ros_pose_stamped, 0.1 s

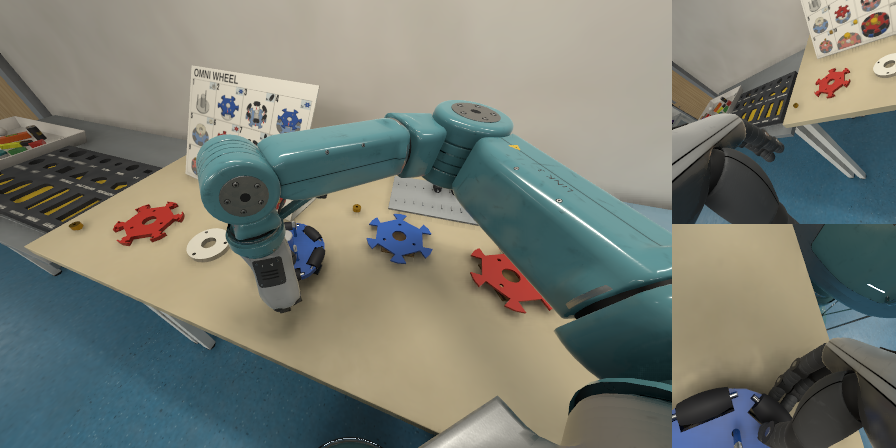R 433 -36 44, 57 -11 -82, -80 15 -58, 20, tips 16 29 125, 24 64 125, 7 64 125. L 331 437 268, 0 0 -100, -100 0 0, 96, tips 15 12 123, 21 -106 124, 4 -106 125. Base. Head -23 44. Camera 202 -31 383, 66 -27 -70, -38 -92 0
right_pose: {position: {x: 0.4326, y: -0.0362, z: 0.0436}, orientation: {x: -0.610, y: 0.733, z: -0.235, w: 0.191}}
right_gripper: {position: 0.0201}
right_thumb: {thumb_x: 0.0156, thumb_y: 0.0287, thumb_z: 0.1247}
right_index: {index_x: 0.0242, index_y: 0.0639, index_z: 0.1254}
right_middle: {middle_x: 0.0069, middle_y: 0.0636, middle_z: 0.1255}
left_pose: {position: {x: 0.3311, y: 0.4375, z: 0.2680}, orientation: {x: -0.707, y: 0.707, z: 0.000, w: 0.000}}
left_gripper: {position: 0.0960}
left_thumb: {thumb_x: 0.0151, thumb_y: 0.0120, thumb_z: 0.1231}
left_index: {index_x: 0.0212, index_y: -0.1057, index_z: 0.1242}
left_middle: {middle_x: 0.0040, middle_y: -0.1062, middle_z: 0.1253}
base: {forward: 0.0000, left: 0.0000, turn_left: 0.000}
head: {pan: -0.394, tilt: 0.773}

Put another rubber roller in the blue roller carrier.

right_pose: {position: {x: 0.4308, y: -0.0354, z: 0.0456}, orientation: {x: -0.610, y: 0.732, z: -0.235, w: 0.191}}
right_gripper: {position: 0.0221}
right_thumb: {thumb_x: 0.0156, thumb_y: 0.0280, thumb_z: 0.1247}
right_index: {index_x: 0.0242, index_y: 0.0659, index_z: 0.1254}
right_middle: {middle_x: 0.0068, middle_y: 0.0644, middle_z: 0.1254}
left_pose: {position: {x: 0.3310, y: 0.4375, z: 0.2680}, orientation: {x: -0.707, y: 0.707, z: 0.000, w: 0.000}}
head: {pan: -0.391, tilt: 0.773}
